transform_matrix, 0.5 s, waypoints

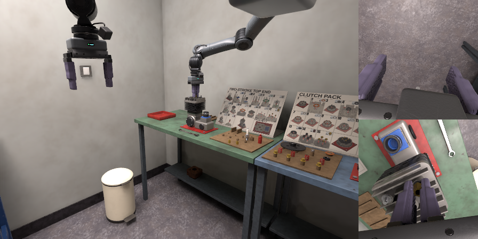R 554 -291 233, 0 0 -100, 30 96 0, 12. L 325 458 361, 0 0 -100, 0 -100 0, 94. Base. Camera -265 686 403, 68 -68 -25, -71 -70 -1
right matrix: -0.955 0.296 -0.001 0.554 0.296 0.955 -0.001 -0.291 0.001 -0.001 -1.000 0.233; gripper: 0.012
left matrix: 1.000 0.000 0.000 0.325 0.000 -1.000 0.000 0.458 0.000 0.000 -1.000 0.361; gripper: 0.094
base: 0.000 0.000 0.000

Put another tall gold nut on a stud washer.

right matrix: -0.929 -0.371 -0.001 0.554 -0.371 0.929 -0.001 -0.291 0.001 -0.001 -1.000 0.233; gripper: 0.027
